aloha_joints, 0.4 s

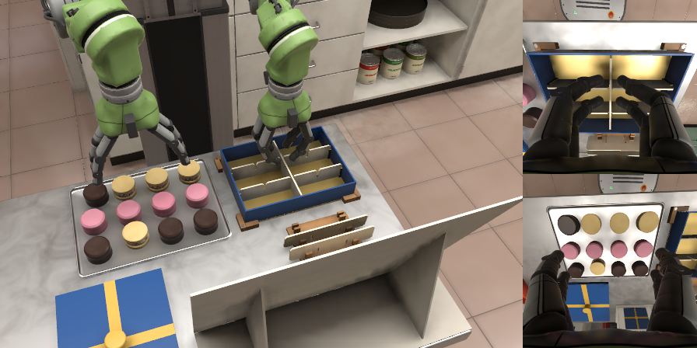R joints -12 -42 91 69 108 162 27, 400 -131 1011, 0 0 -100, -4 100 0, 126, tips 18 -74 147, 18 74 147, -18 74 147, -18 -74 147. L joints -12 -44 74 81 56 -143 -20, 372 135 936, 1 -1 -100, -3 100 -1, 18, tips 19 17 146, 18 -17 146, -18 -17 146, -18 17 146. Torso joints 775. Base. Camera 1014 -100 1630, -64 19 -75, 28 96 1
[-0.208, -0.769, 1.286, 1.418, 0.985, -2.496, -0.351, 0.14, 0.019, 0.017, 0.146, 0.018, -0.017, 0.146, -0.018, -0.017, 0.146, -0.018, 0.017, 0.146, -0.208, -0.730, 1.586, 1.197, 1.879, 2.824, 0.474, 1.00, 0.018, -0.074, 0.147, 0.018, 0.074, 0.147, -0.018, 0.074, 0.147, -0.018, -0.074, 0.147, 0.775, 0.000, 0.000, 0.000]

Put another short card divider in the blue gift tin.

[-0.194, -0.751, 1.460, 1.249, 1.038, -2.562, -0.110, 0.06, 0.019, 0.010, 0.144, 0.018, -0.008, 0.143, -0.018, -0.008, 0.143, -0.018, 0.008, 0.143, -0.208, -0.729, 1.585, 1.197, 1.879, 2.824, 0.474, 1.00, 0.018, -0.074, 0.147, 0.018, 0.074, 0.147, -0.018, 0.074, 0.147, -0.018, -0.074, 0.147, 0.775, 0.000, 0.000, 0.000]
